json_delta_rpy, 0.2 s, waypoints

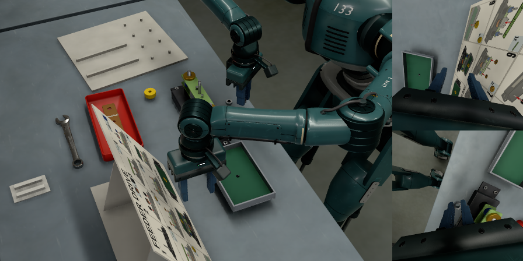R 308 -52 100, 0 0 -100, 85 53 0, 16. L 578 222 158, 0 -1 -100, 100 -8 0, 50. Base. Camera 933 973 1128, -31 -65 -69, -90 44 -2

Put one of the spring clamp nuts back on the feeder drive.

{"right": {"position": {"x": 30.0, "y": -1.6, "z": 42.2}, "rotation": {"roll": 0.5, "pitch": 0.1, "yaw": 46.0}, "grip": 0.00}, "left": {"position": {"x": 0.5, "y": -0.4, "z": 0.3}, "rotation": {"roll": -0.2, "pitch": 0.1, "yaw": -0.7}}, "base": {"forward": -0.5, "left": -0.2, "turn_left": 0.0}}
